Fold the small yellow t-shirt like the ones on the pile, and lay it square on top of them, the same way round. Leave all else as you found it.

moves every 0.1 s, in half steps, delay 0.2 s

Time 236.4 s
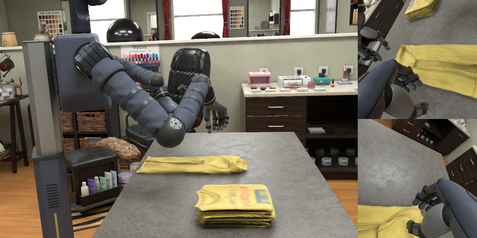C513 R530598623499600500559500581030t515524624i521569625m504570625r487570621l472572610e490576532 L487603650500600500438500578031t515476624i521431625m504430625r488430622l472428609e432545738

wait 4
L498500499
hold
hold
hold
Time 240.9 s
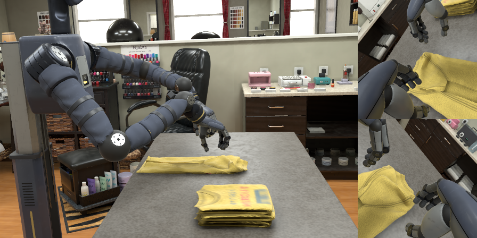C513 R529607590505600507594493533040t515519624i521574625m504575625r487575621l472576610e449582523 L522605630502600496426505567040t515481624i521426625m504425625r488425622l472423609e459546714

R522510514504508498500 L546516499494482498500
R519508515501508498500 L543516497496484499500
R516508513501508498500 L539516495496484499500
R516506513501508498500 L536514493497486498500
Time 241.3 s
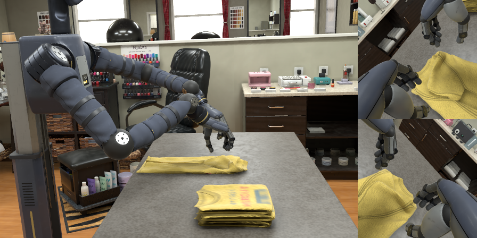C513 R534609594506599509596491527040t515519624i521574625m504575625r487575621l472576610e451583528 L533608629504600491418508556040t515481624i521426625m504425625r488425622l472423609e461550709

R513506509501506498500 L532514492497488498500
R507502507501504498500 L519508496498492499500
Le505496496
L500498500
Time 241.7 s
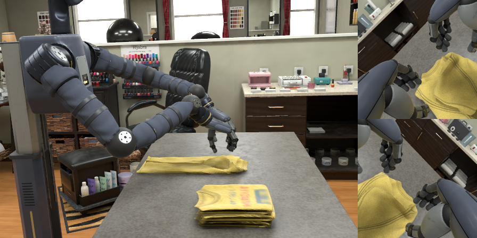C513 R537611597508599509597490522040t515519624i521574625m504575625r487575621l472576610e452583532 L541611628505599489412510547040t515481624i521426625m504425625r488425622l472423609e464553704

hold
R500500500
hold
R497508501502500501500t500503500i500499500m500499500r500499500l500499500 L500504500t500497500i500501500r500501500l500501500
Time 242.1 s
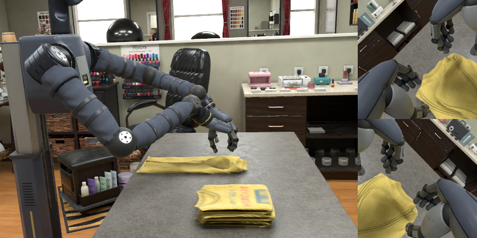C513 R537611597508599509597490521040t515519624i521574625m504575625r487575621l472576610e452583533 L542612628505599489412510546040t515481624i521426625m504425625r488425622l472423609e465552703

R493518500502502504500t501507500i500497500m500498500 L499506502498496503500t500492499i500503500m500501500
R491528499504506505500t500502500i500499500m500499500 L502510501497494505500t500497500i500501500m500500501
R493528500506508506500t500498500 L504510501497494508500t500502500m500501500
R493530500504508508500 L507512500497494508500m500501500
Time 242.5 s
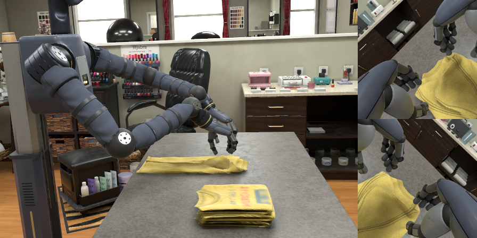C513 R536614597507599510598491520034t516524624i521572625m504573625r487574621l472576610e451583533 L542613628504599488411509544034t515476624i521428625m504426625r488426622l472424609e465553703

R494532501504506508500 L508512498497492508500
R496532499504506508500 L510516499497492508500
R498528499504508508500 L512514500496492509500
R500524500504510508500 L514514500496492509500
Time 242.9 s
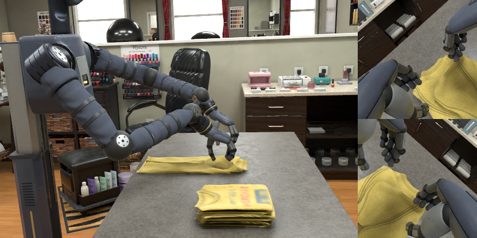C513 R535620597502599513599496515038t515521624i521573625m504573625r487574621l472576610e449585534 L543616628499599486408504539038t515479624i521427625m504427625r488426622l472424609e466554701

R501522498506510506500 L516514498497492508500
R507520497506506506500 L517516499498492506500
R514516497 L522518500
R524510496 L524518499
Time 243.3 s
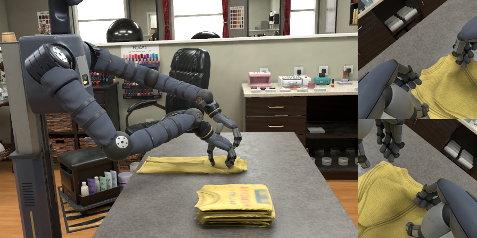C513 R535626597498598517600501508038t515520624i521573625m504573625r487574621l472576610e448587536 L546619628493598483406499534038t515479624i521427625m504427625r488426622l472424609e467555697

R529508495 L525516498
R529504495 L524514496
R527502496 L520512499
R525502495 L516510498
